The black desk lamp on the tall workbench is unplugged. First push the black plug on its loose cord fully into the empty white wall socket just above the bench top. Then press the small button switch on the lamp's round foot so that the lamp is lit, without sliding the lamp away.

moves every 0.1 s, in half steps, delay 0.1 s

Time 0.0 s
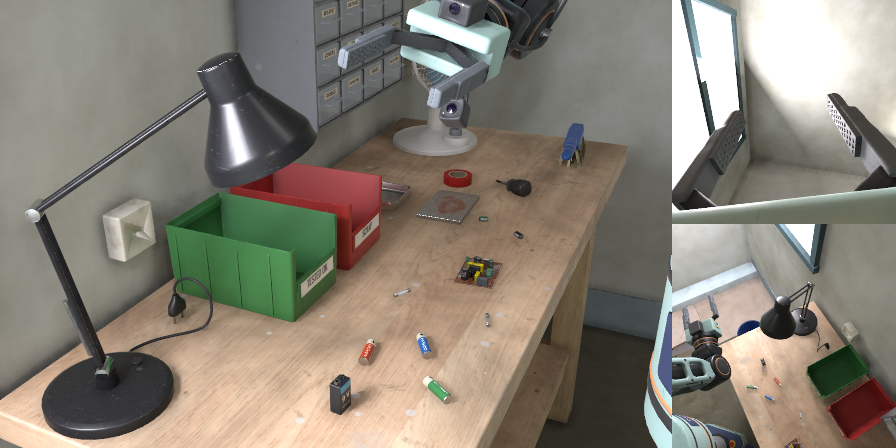C525 R507539405441507420579525444080e594456441

hold
R500502500
R500512500e500512500
R500524500e500526500
R500540500e502542499
R501554502e498552501
R501566502e491560504
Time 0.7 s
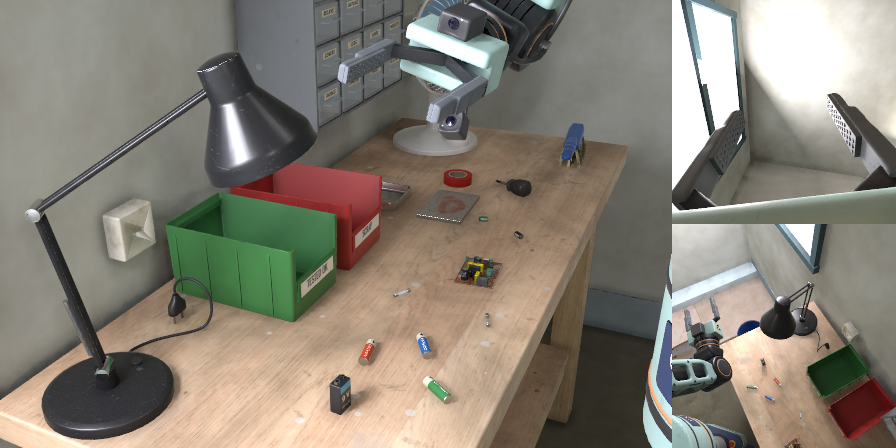C525 R507544405441507420579525444080e593461441

R501568502e489562505
R500564500e492560503
R500556500e500556500
R502554499e502556499
R500556500e502556499
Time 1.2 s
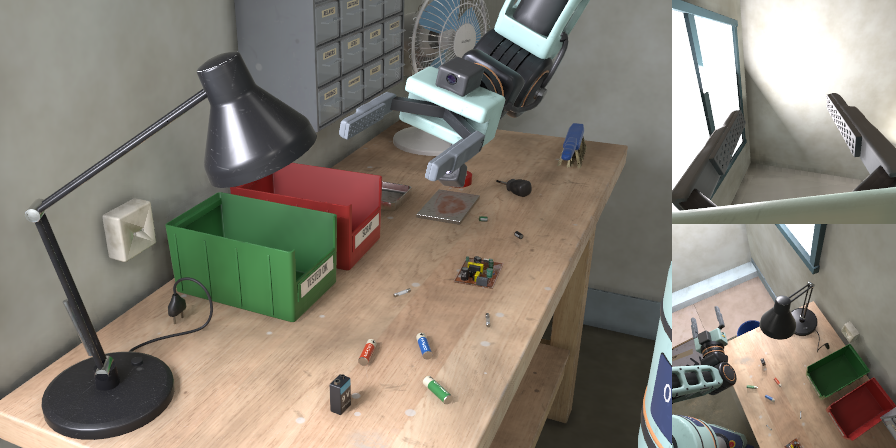C525 R507556405441507420579525444080e592470442

R500558500e500558500
R500558500e500558500
R500556500e500558500
R503556500e502556499
R502554499e502556499
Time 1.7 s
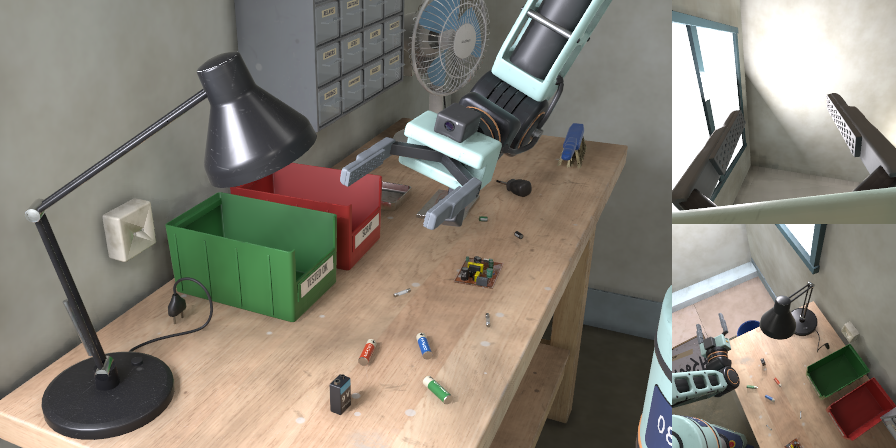C525 R507567405441507420579525444080e592482442

R500554500e502556499
R500554500e500556500
R500554500e500556500
R501552502e503554500
R501546502e508552497
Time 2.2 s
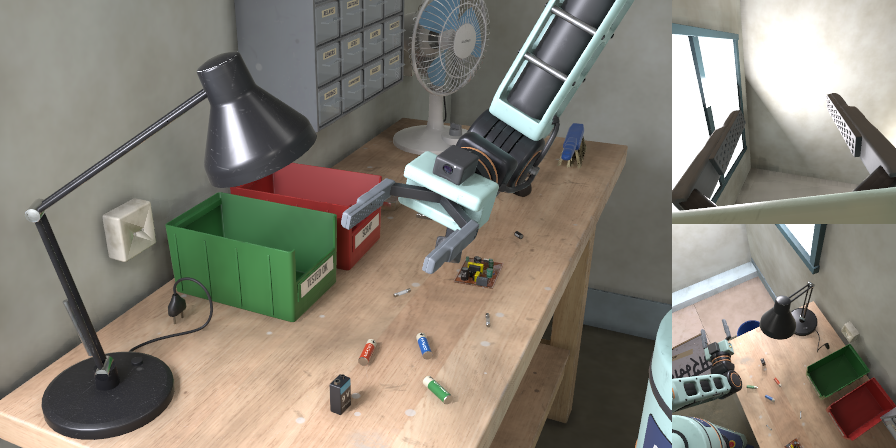C525 R507578405441507420579525444080e592493442

R501536502e514544495
hold
hold
hold
hold
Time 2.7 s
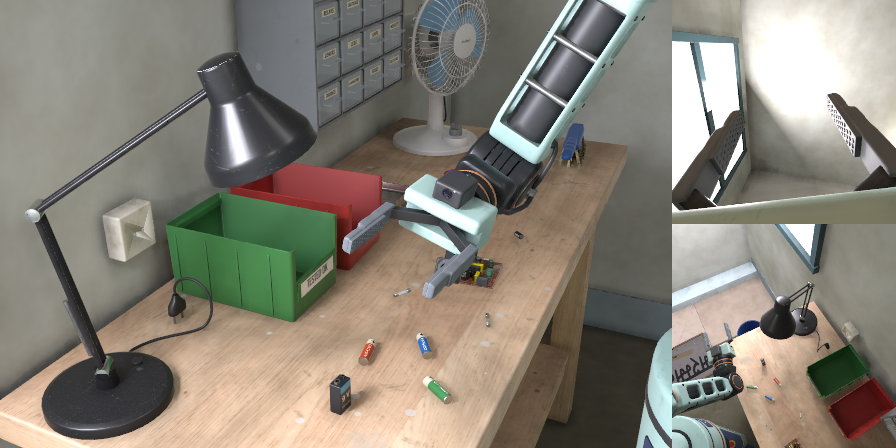C525 R507583405441507420579525444080e594501441

hold
R502502499
R502504496503498500500
R505508494504496499500
R507512490510492500500
R512518486514488499500
R515524484519486499500e505498504
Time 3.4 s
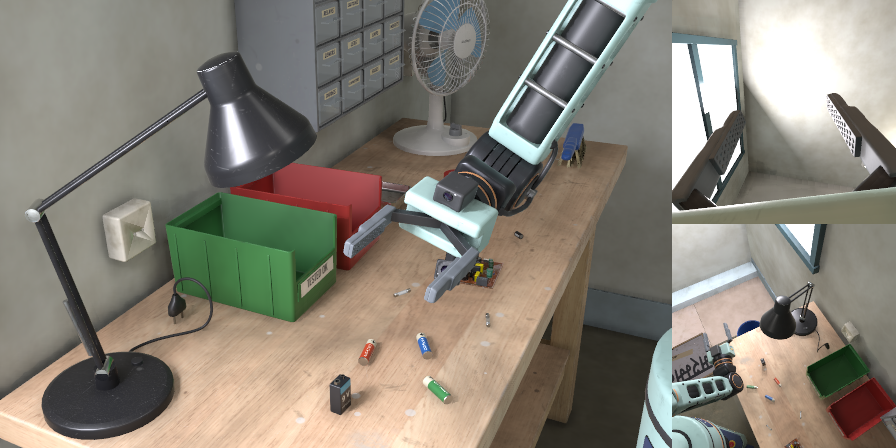C525 R508585404442509419580526445080e594501441

R520530483523482498500e508498504
R523534483529480499500e509498506
R525540484533476501500e510498503
R527544486538474502500e510498503
R529548492542472504500e510498503
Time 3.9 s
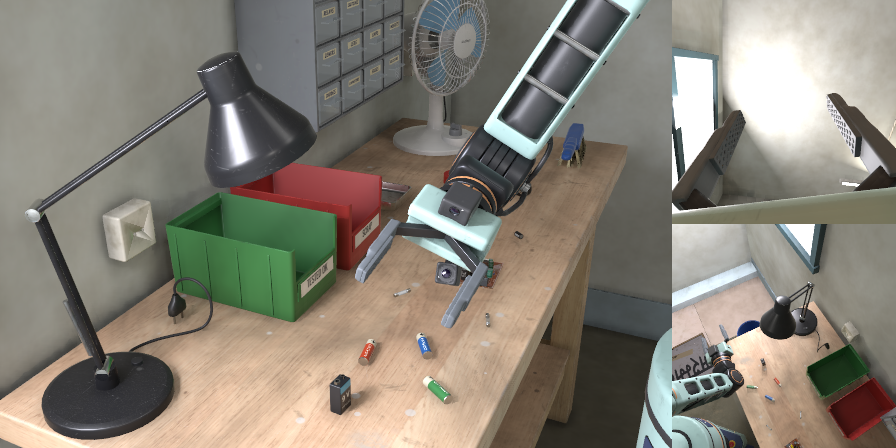C525 R512590401452523415586533460080e595500441

R527552500546470506500e511496502
R528554507550470508500e511496502
R522556516555468511500e511496502
R516556528561466515500e514496502
R508554539564464520500e512496503
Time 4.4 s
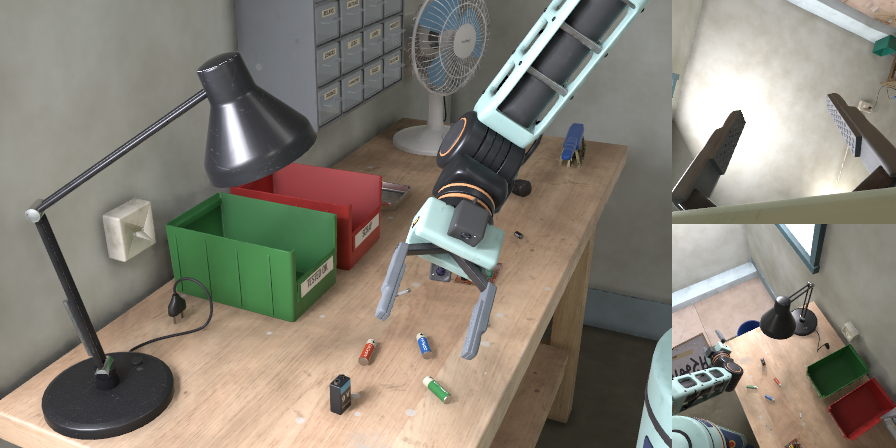C525 R517601400467547418589544490080e597500442

R499550550566460526500e512498503
R488542558568456532500e511498505
R480534567569452536500e508500507
R469526572568444542500e505500511
R462520577567436548500e499502516
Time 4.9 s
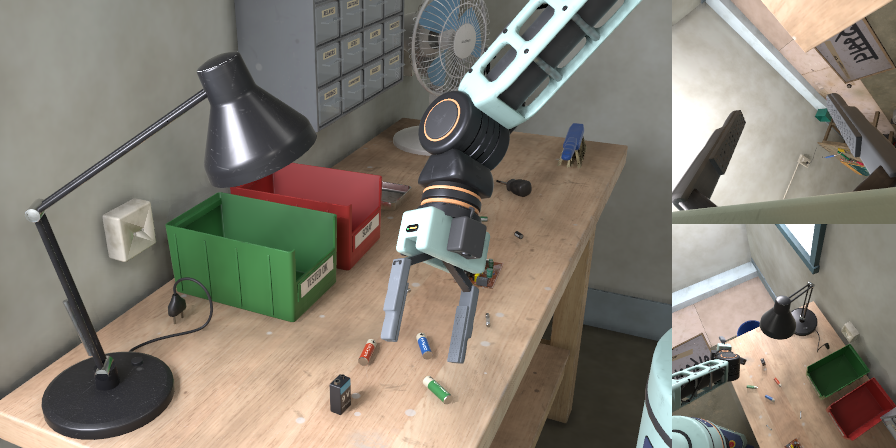C525 R517610410476575438576554536080e599499443

R455514580567424550500e495506524
R450510581565414552500e489510533
R450508584565402549500e485514541
R449508587563392546500e481518549
R449508589562386544500e479522555
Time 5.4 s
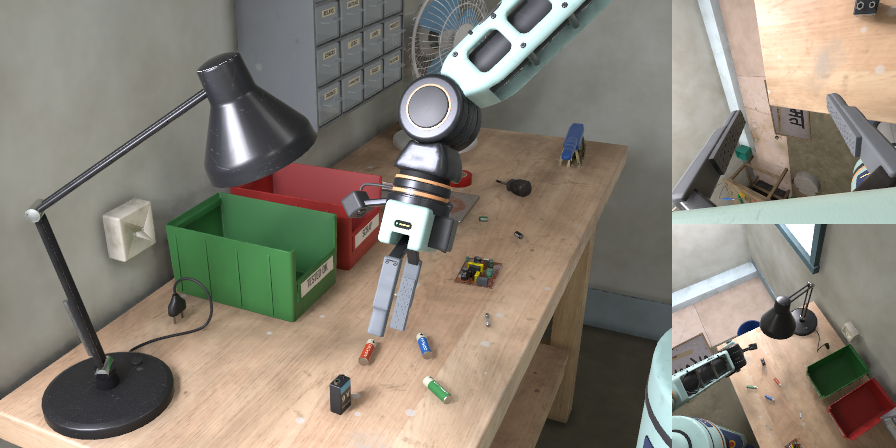C525 R508614425473589463525544587080e598501448

R450508591561382540500e478524561
R452508594559384536500e480526561
R454506596559384534500e482528563
R452504597558388529500e486530562
R450500598558390529500e489530563
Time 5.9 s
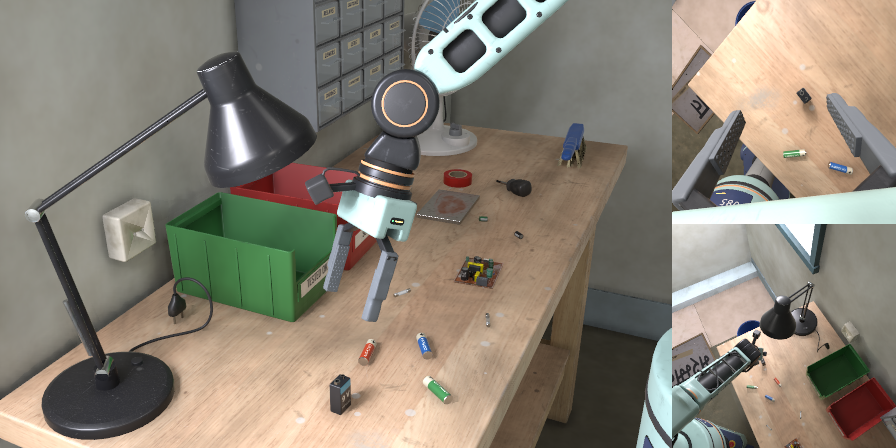C525 R497616445470594480438497579080e593507462

R450496601559394526500e493530562
R451492603559398524500e496530560
R451486603559402524500e499530560
R451484603560408521500e502532558
R453482601559414519500e503530555
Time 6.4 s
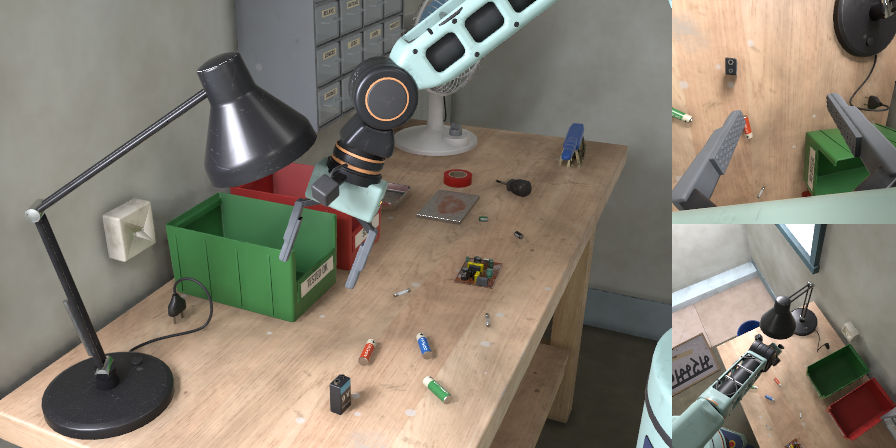C525 R488615463464593493408466519080e592512472

R456480602559420516500e505532551
R458476598558424515500e508530549
R462474594558430512500e509528546
R466472592554436510500e509528543
R469474587553442508500e510526540
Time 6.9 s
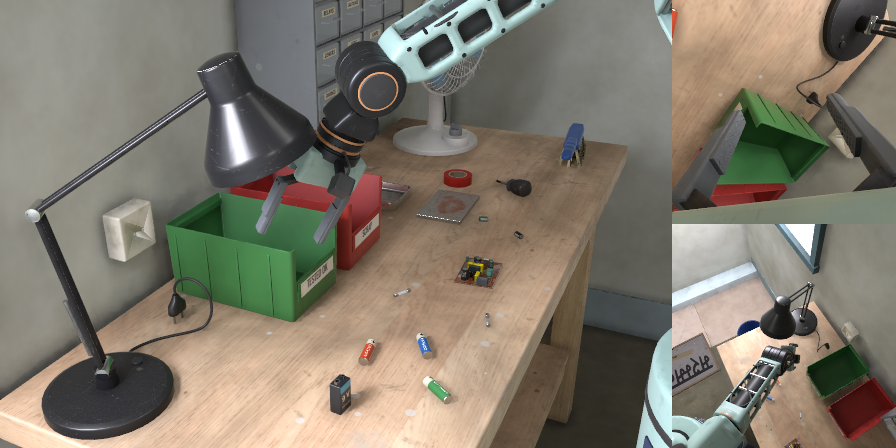C525 R479611483454588507420462453080e593518483

R471474583549448506500e512524536
R477474577546454506500e511522532
R479474570542460504500e511520529
R483476562538466504500e510518525
R486478555532472504500e511516522
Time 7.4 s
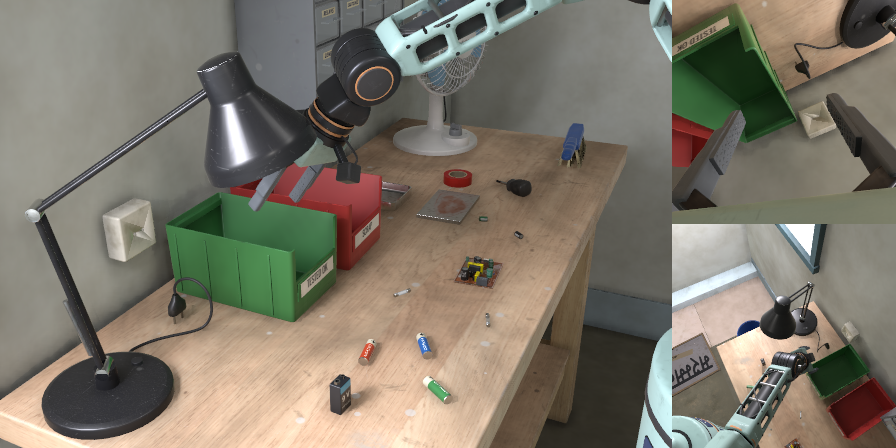C525 R474605500445582518447483417080e595524492

R490480547530476503500e509512519
R493484538523482501500
R494488529518486501500
R496492518513490501500
R498496511
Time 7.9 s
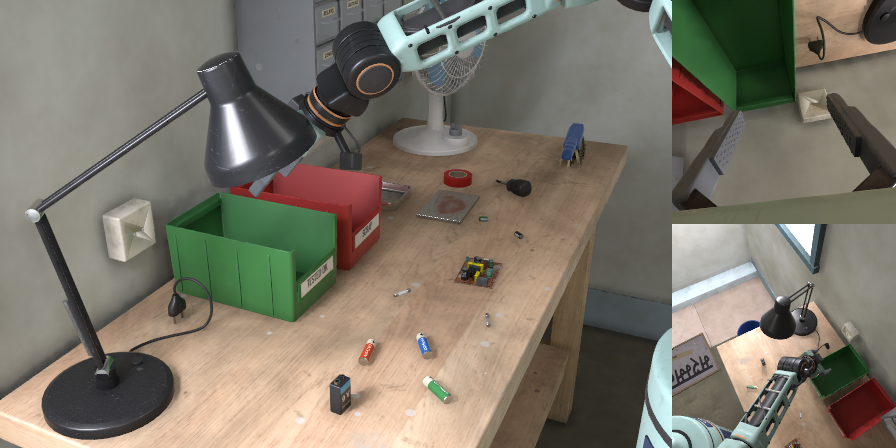C525 R471602508441577524460498408080e597526494

R499496506
hold
hold
hold
R485510493501496502474
R468522486502490503500
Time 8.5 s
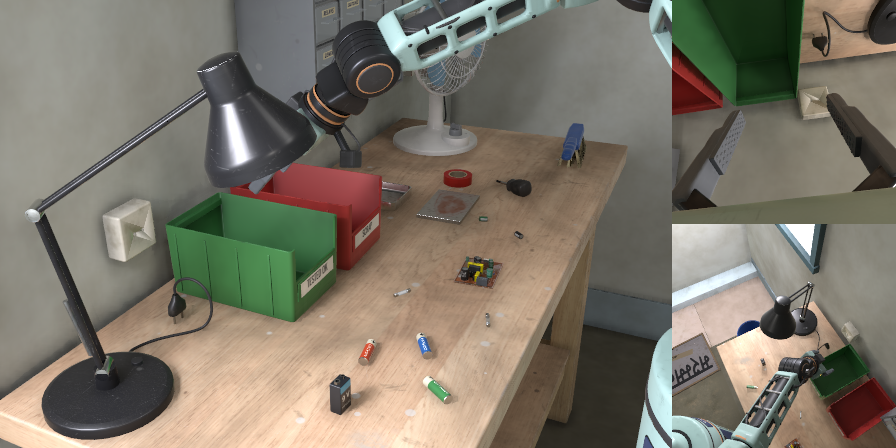C525 R471602509441577525462500407080e597526494

R446536477505484506500e460536517
R434546474505480506500
R427552471506478508500
R424558471505480506500
R423564469505480506500
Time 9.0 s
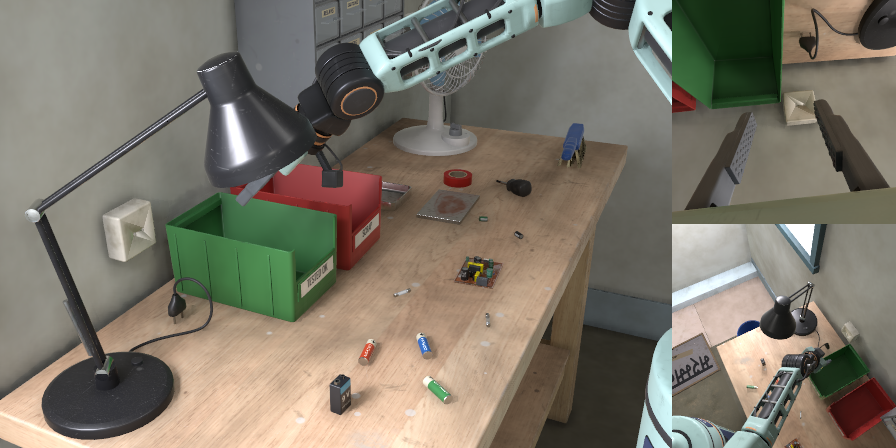C525 R462608506436574520471502404054e589532497

R426568473502482503500
R427572474501486502500
R430578479500490497500e428576506
R434580481501496494500e426576497
R442582488499504488500e424576491
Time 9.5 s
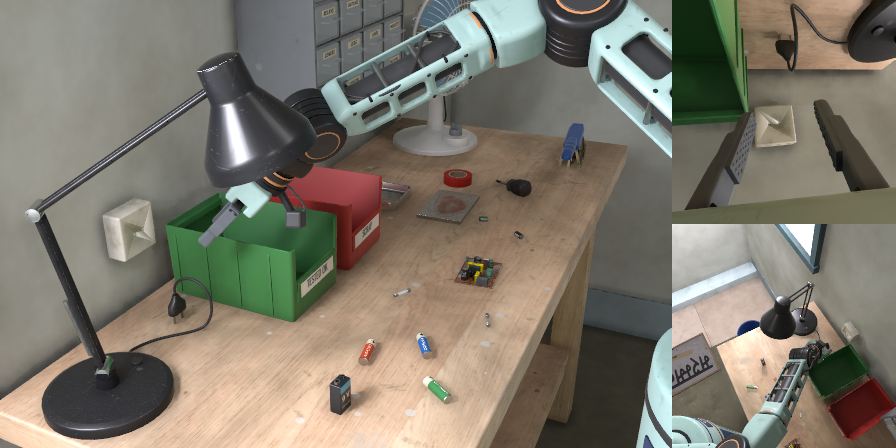C525 R447622500433573514482503402054e575545499

R454578494497514485500
R463570497493522483500
R476560500491528481500
R485548503491532481500
R492536503491534481500
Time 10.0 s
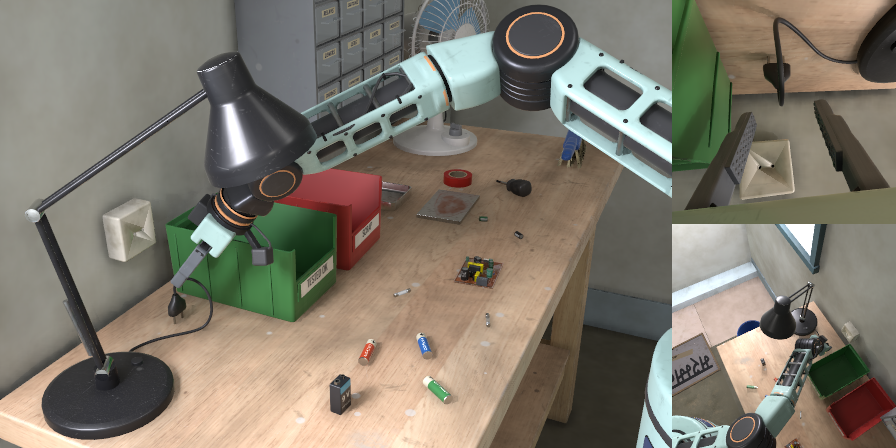C525 R437637499441579517474502403054e561558496

R498524504491532484500
R502516503493526488500
R502508503494520492500
R503504500
R502502499498506497500
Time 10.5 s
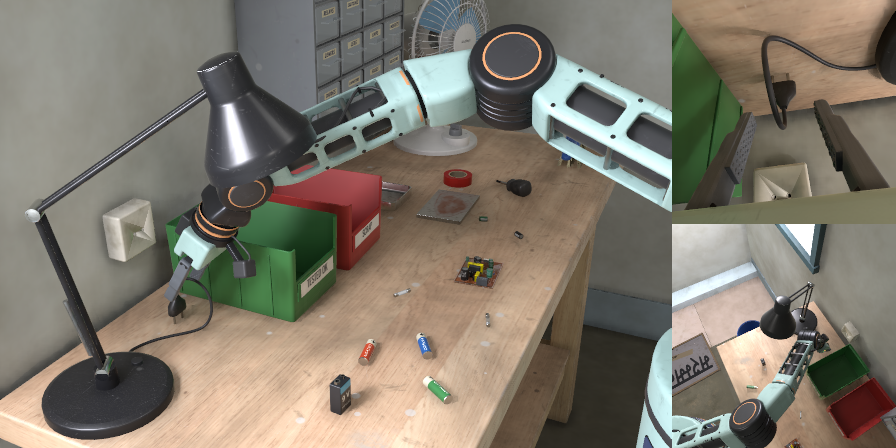C525 R436642500454586523456500410054e554562490

hold
hold
hold
R494512505
R487524509
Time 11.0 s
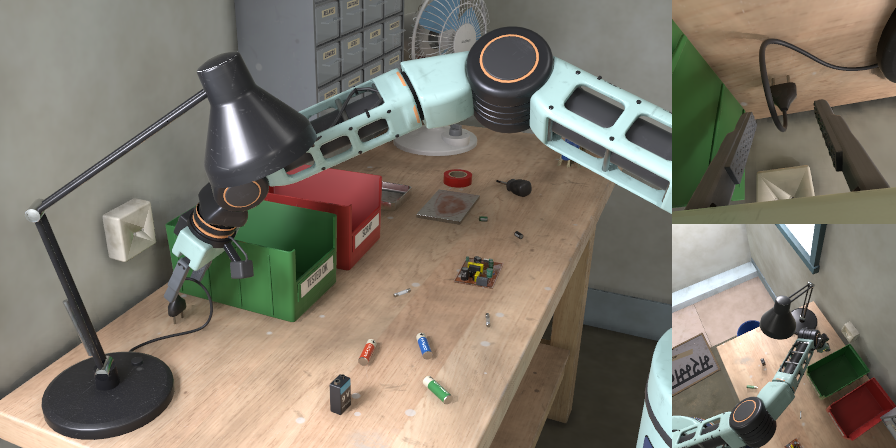C525 R437643500456587523454500411054e553562489

R481540511
R478546514
R478542511e479546495
R480538510e482544496
R486528508
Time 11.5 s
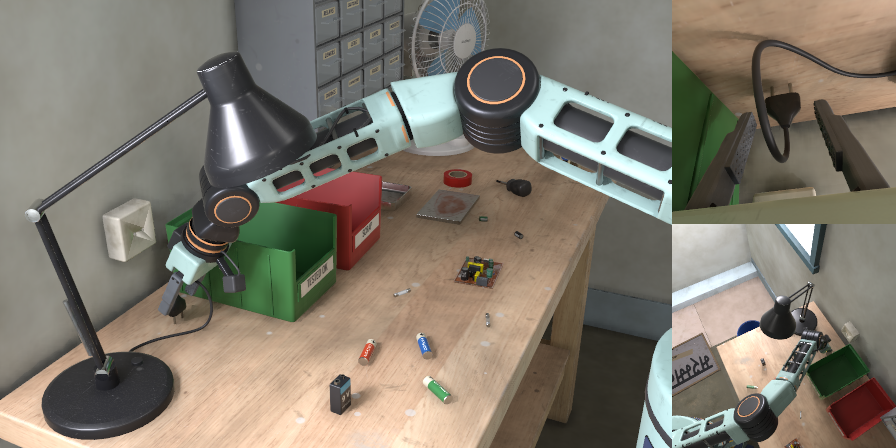C525 R433650502456587523454500411054e550569489

R489518505
hold
hold
R500500500
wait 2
R500498500500500500460
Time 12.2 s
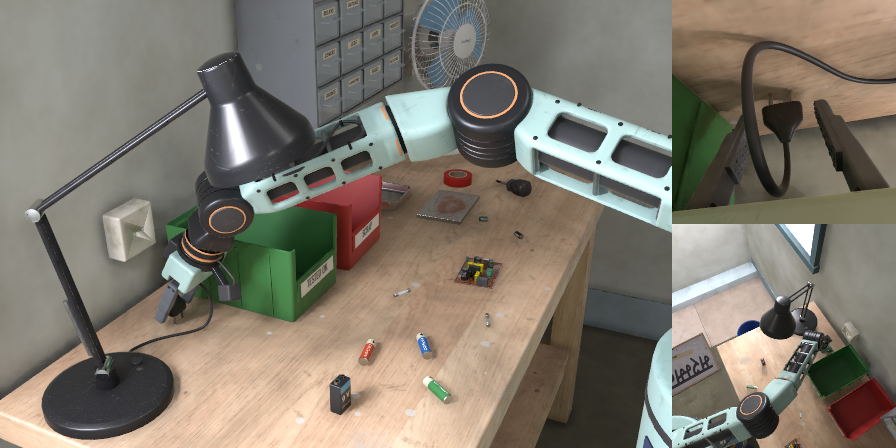C525 R431654503456587523454500411054e548573488

R500498500500500500460
R500498500500500500460
R502500499500500500460
R502500499500500500467
hold
R500498500
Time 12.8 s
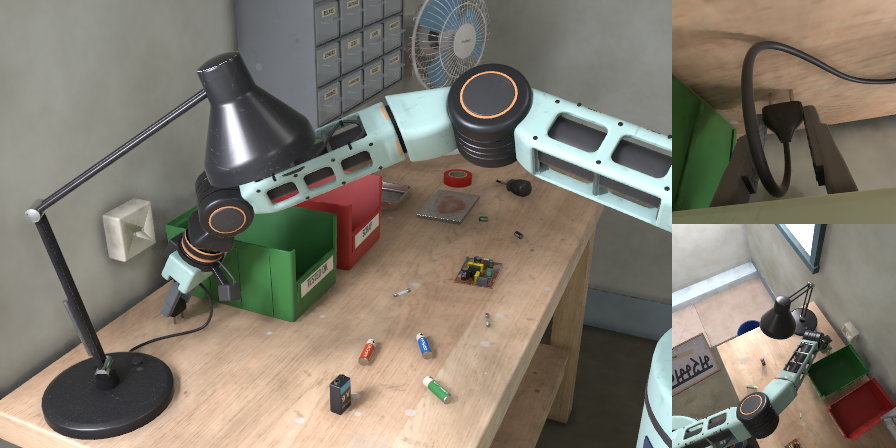C525 R431654503456587523454500411032e548573488

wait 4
R503478500501500502500
R503452500499502506500
R505416504496508515500
R506394505492514526500e548426522
R508388511483524537500e561418530
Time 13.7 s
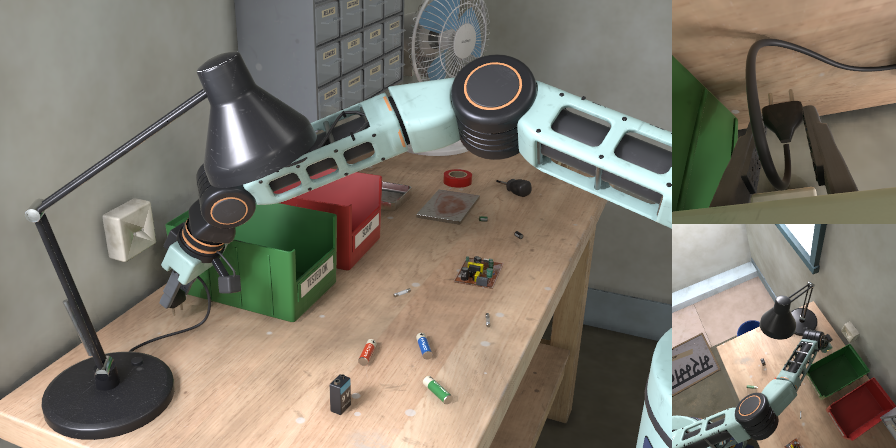C525 R431648503454586523453498412032e549569488

R509396516473534547500e568422532
R509414519460544554500e564430527
R509428519450550554500
R509444519441554551500
R509452516435558547500
